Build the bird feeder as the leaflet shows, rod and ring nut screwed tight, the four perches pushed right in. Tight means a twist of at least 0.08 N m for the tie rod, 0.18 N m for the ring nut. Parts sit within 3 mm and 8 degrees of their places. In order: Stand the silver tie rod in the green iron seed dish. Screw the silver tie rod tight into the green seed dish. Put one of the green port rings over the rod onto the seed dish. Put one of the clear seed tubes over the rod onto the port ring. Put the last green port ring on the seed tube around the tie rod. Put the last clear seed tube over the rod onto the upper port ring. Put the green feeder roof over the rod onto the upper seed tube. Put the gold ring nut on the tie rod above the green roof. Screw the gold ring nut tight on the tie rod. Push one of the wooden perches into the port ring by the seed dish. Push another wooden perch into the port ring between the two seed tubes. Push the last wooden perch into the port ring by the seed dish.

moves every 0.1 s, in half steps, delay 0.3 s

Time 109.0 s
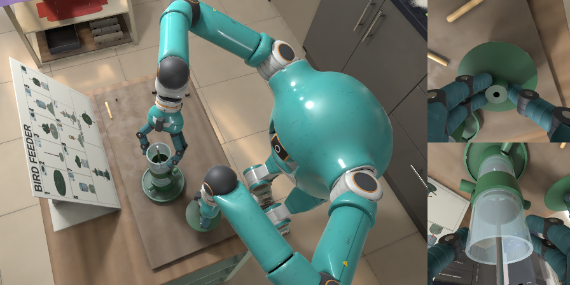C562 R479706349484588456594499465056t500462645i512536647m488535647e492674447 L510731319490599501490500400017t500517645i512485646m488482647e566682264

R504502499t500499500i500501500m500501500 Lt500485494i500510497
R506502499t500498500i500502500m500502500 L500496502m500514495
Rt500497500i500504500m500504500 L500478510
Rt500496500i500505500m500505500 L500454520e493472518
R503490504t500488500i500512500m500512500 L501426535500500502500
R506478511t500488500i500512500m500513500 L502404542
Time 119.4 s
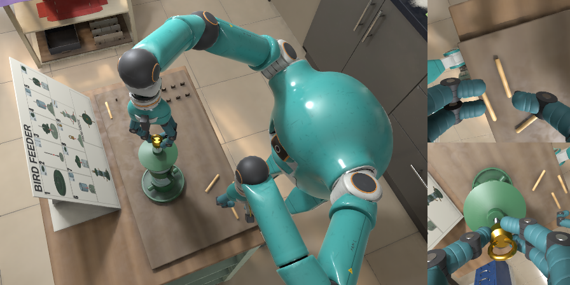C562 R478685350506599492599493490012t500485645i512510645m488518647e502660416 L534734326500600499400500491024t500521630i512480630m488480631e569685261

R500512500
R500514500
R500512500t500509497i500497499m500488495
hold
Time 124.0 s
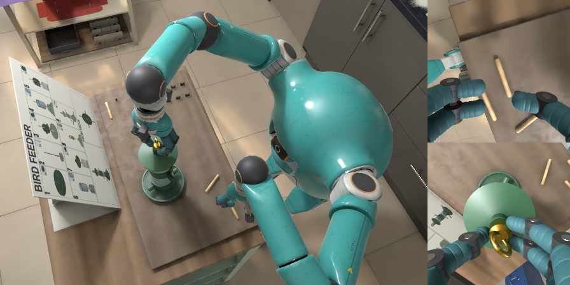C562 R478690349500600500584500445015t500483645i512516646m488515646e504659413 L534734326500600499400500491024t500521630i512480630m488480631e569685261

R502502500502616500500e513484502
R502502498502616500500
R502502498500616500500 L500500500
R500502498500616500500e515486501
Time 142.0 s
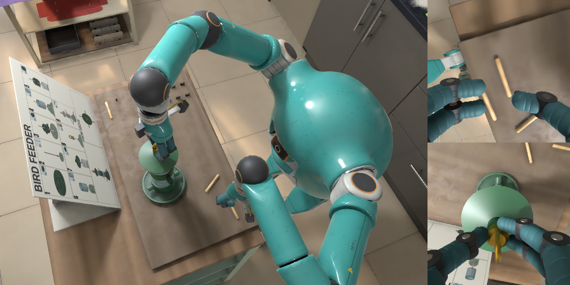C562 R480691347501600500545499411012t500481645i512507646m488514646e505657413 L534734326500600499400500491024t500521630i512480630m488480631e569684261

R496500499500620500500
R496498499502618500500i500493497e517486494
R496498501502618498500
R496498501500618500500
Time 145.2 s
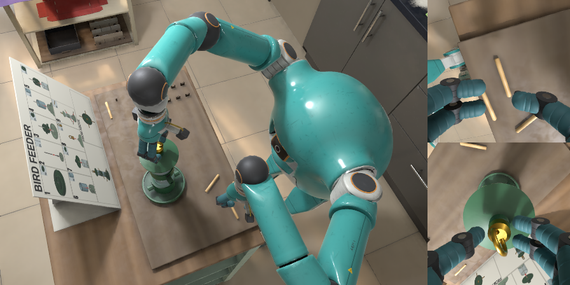C562 R479690348500600500483500401029t500476645i512523647m488522647e503661412 L534734326500600499400500491024t500521630i512480630m488480631e569685261

R498502500500384502500e495512495
R500500498500384502500
R500500498500384500500e501502496
R500500498500382500500
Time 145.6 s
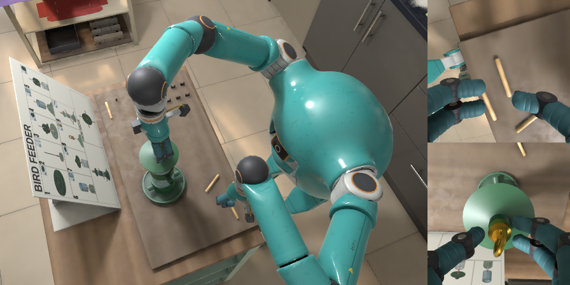C562 R479691348501600500555499417029t500476645i512523647m488522647e501663412 L534734326500600499400500491024t500521630i512480630m488480631e569684261

R500498498498382500500e504494501
R500502500498384500500t500502500i500499500m500498500
R502498500498384502500t500505500i500495500m500495500e498502500
R500502500500384502500m500495500
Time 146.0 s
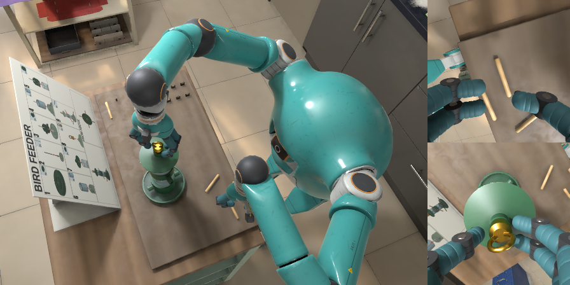C562 R479691347500600500600500498029t500476645i512523647m488522647e501663411 L534734326500600499400500491024t500521630i512480630m488480631e569685261

R500498498500418500500t500505500i500495500m500495500
R500500498500464500500t500505500i500495500m500495500
Rt500505500i500495500m500499500
Rt500503499i500497499m500496499
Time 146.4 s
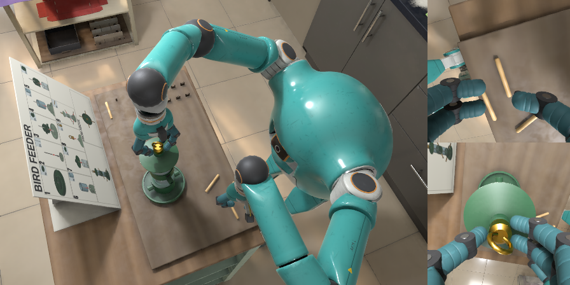C562 R479691347500600500574500567022t500480645i512519647m488519647e501664411 L534734326500600499400500491024t500521630i512480630m488480631e568685261

Rt500509496i500493497m500492497
R500502500500530500500t500516493i500488495m500486495
R500500502500570500500t500518492i500486495m500485494e503490505
R500500502500596498500t500518492i500486495m500485494
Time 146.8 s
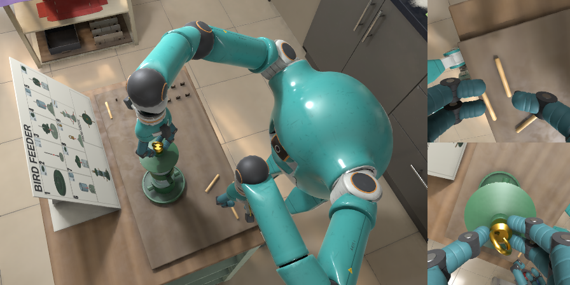C562 R479690347500600500563500578017t500482646i512517647m488517647e501665410 L534734326500600499400500491024t500521630i512480630m488480631e569685261

R500500502500602498500m500485494e505488505
R500500502502602500500
R500500502502602500500
R500500502500602500500e508486509
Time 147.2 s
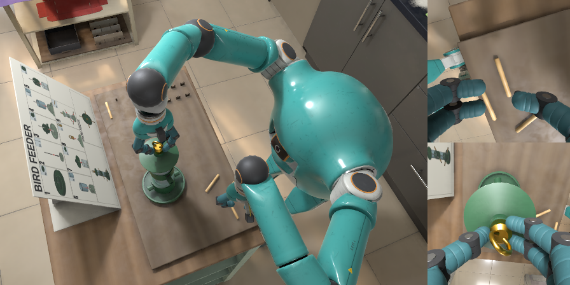C562 R479691347500600500593500536015t500483645i512515646m488516647e501663412 L534734326500600499400500491024t500521630i512480630m488480631e569685261

R500500502500602500500
R502500502500602500500
R502500500500604498500
R502500500500604498500e509486504
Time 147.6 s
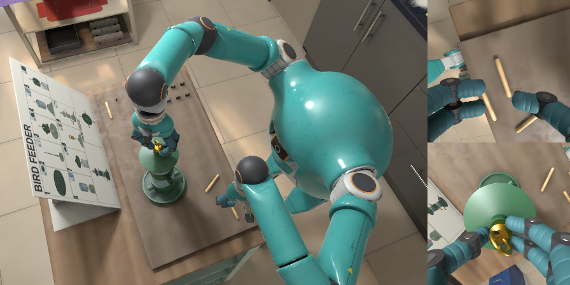C562 R479691348500600500593500462015t500483645i512515646m488516647e503661413 L534734326500600499400500491024t500521630i512480630m488480631e569685261

R502500500502602500500
R502500500502602500500
R502500500500602500500e509488502
R502500500500602500500
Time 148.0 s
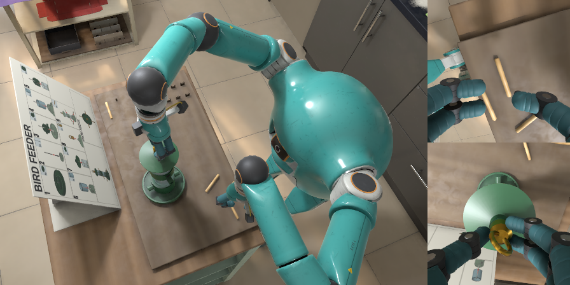C562 R479691348500600500541500409015t500484645i512515646m488516647e504658413 L534734326500600499400500491024t500521630i512480630m488480631e569684261

R502500500500604500500
R502500498500604500500e512486500
R502502498500602498500
R502504498500602498500
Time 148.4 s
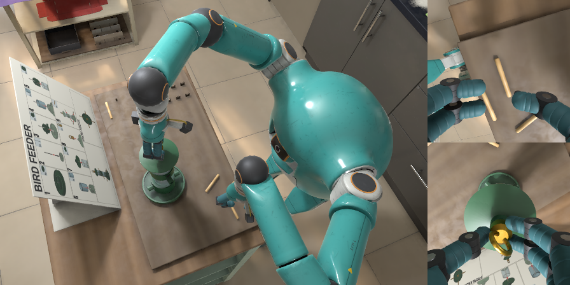C562 R480691348500600500467500405015t500483645i512515646m488516647e506656414 L534734326500600499400500491024t500521630i512480630m488480631e569685261

R500504498500602500500t500519491m500484494e512486500
R500506498502602500500t500522490i500485494m500482493
R502506498502602498500t500524488i500483493m500480492
R500506498500604498500t500525487i500482492m500479491
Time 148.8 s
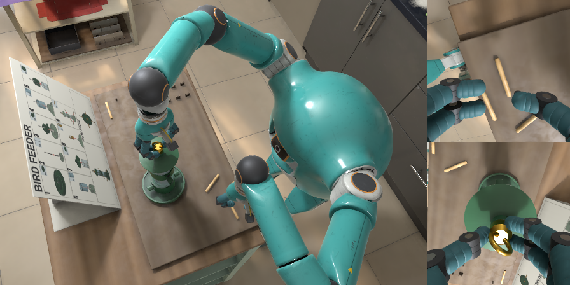C562 R480691348500600499411500454015t500484645i512515646m488516647e509653413 L534734326500600499400500491024t500521630i512480630m488480631e569685261

R500504498500602500500i500484493e496504501
R500504500502602500500m500479491
R500504500502604498500
R500502498500604498500e498502498
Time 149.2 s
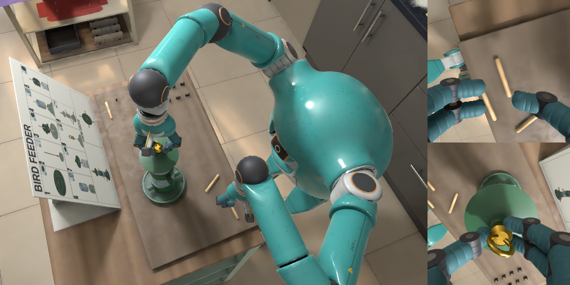C562 R480691347500600500402500518013t500485645i512513645m488516646e510652413 L534734326500600499400500491024t500521630i512480630m488480631e569685261

R500502500500602498500
R500502500500572498500
R502502500500532500500
R502502500500508500500
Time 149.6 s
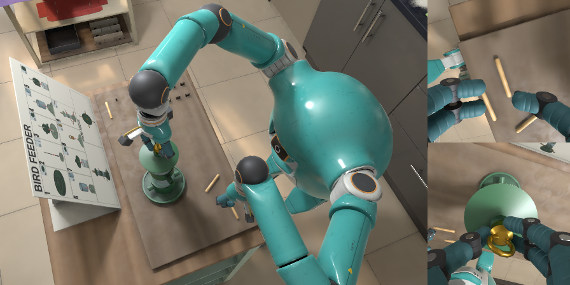C562 R479691347500600500441500581012t500485645i512513645m488516646e510653413 L534734326500600499400500491024t500521630i512480630m488480631e569685261

hold
R502502498500502498500
R502502498500530498500i500486495
R500502500500568500500e510490500
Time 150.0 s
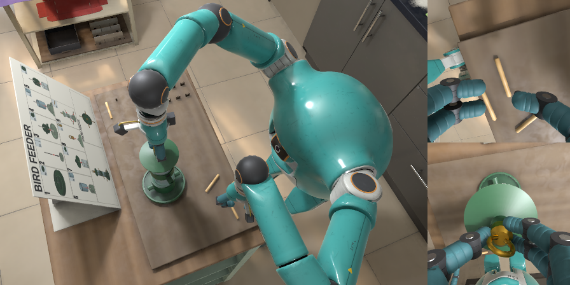C562 R479691347500600500470500595012t500485645i512513645m488516646e510652413 L534734326500600499400500491024t500521630i512480630m488480631e569685261

R502502500500564500500
hold
R502502498m500478490
R498502498500502500500
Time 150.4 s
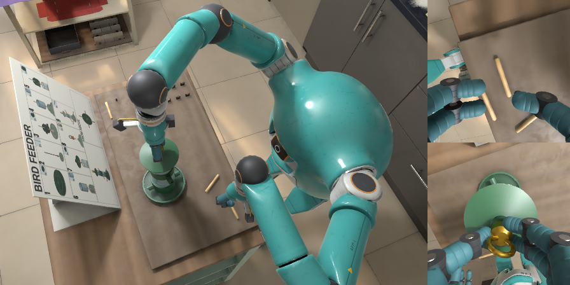C562 R479691347500600500500500600012t500485645i512512645m488516646e511651412 L534734326500600499400500491024t500521630i512480630m488480631e569685261

hold
Rt500522489i500488495m500480491
Rt500510496i500495498m500490497
R500498498t500499500i500501500m500500501
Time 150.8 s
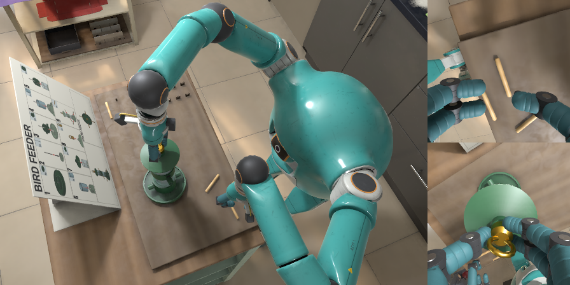C562 R479691347500600501507499600012t500485645i512512645m488516646e512651412 L534734326500600499400500491024t500521630i512480630m488480631e569685261

R500496500498476500500t500498500i500502500m500501500
R502496500498440500500t500497500i500503500m500502500
R502498502498412500500t500497500i500503500m500503499e491506506
R502498502500398500500t500499500i500502501m500498499
R502500500500414500500t500511497i500493499m500489497
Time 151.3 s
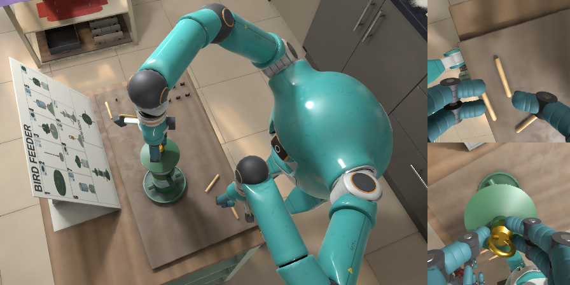C562 R479691347500600500486500599018t500482645i512515645m488519647e511652412 L534734326500600499400500491024t500521630i512480630m488480631e569685261

R500500500500446500500t500521491i500485495m500482494
R500500500500474500500t500525488i500482492m500480492
Rt500521490i500486494m500483493
R498498500498498500500t500523488i500485493m500482492
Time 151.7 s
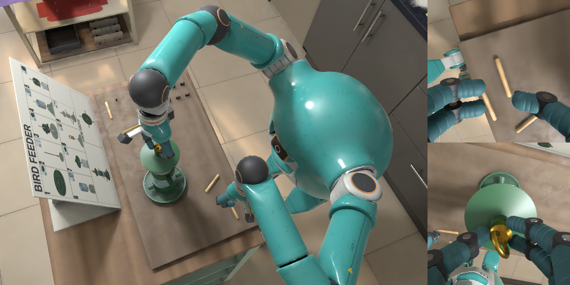C562 R480691347500600500433500574014t500483645i512514646m488516646e509654413 L534734326500600499400500491024t500521630i512480630m488480631e569685261

hold
hold
R500500500500506500500
R500502500500514500500
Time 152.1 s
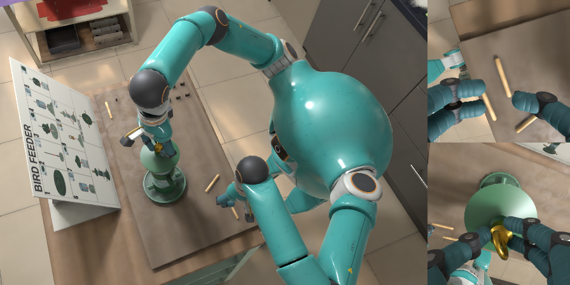C562 R480691347500600500430500572013t500484644i512513645m488515646e508654413 L534734326500600499400500491024t500521630i512480630m488480631e569685261

R500504500500528500500e506492501
R500504500500544500500
R500506500500554500500
R500506500500556498500
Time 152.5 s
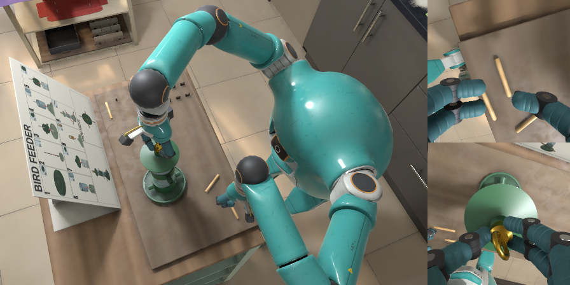C562 R480691347500600500439500579013t500484644i512513645m488516645e509653413 L534734326500600499400500491024t500521630i512480630m488480631e569685261

R500504500500556498500
R500506500502552500500t500522489i500486494m500480492
R502506500502536500500
hold
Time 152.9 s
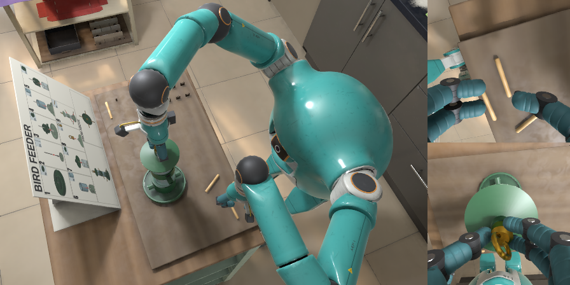C562 R479691347500600499469501595013t500485644i512513645m488516646e510652413 L534734326500600499400500491024t500521630i512480630m488480631e569685261

R502504500500504498500
Ri500489495m500478491
R504504497t500521491i500490496m500479493
Rt500513495i500495499m500488496e504496501
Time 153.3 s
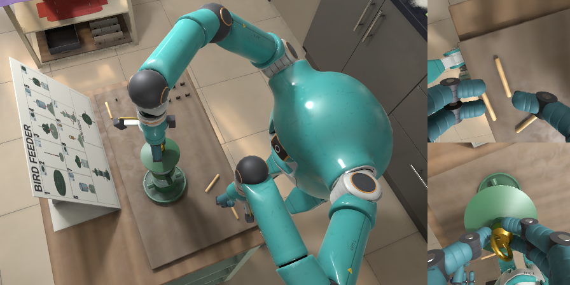C562 R479692347500600500489500599012t500485644i512510644m488517646e510652413 L533734326500600499400500491024t500521630i512480630m488480631e568685261

Rt500496504i500515506m500505504
Rt500467508i500532508m500533506
Rt500447503i500550504m500549502
Rt500452498i500541499m500540498
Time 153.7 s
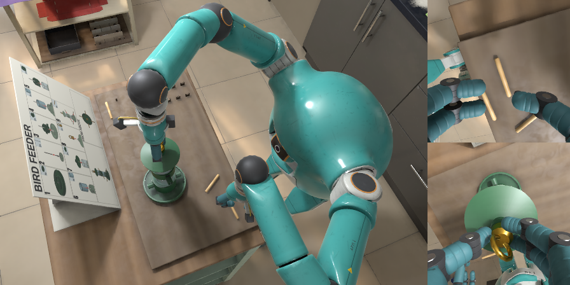C562 R479691347500600500490500599013t500485644i512511645m488518646e511652412 L534734326500600499400500491024t500521630i512480630m488480631e569685261

Rt500469494i500526497m500526495
Rt500489496i500519495m500515496
Rt500494497
Rt500499498i500505497m500502498
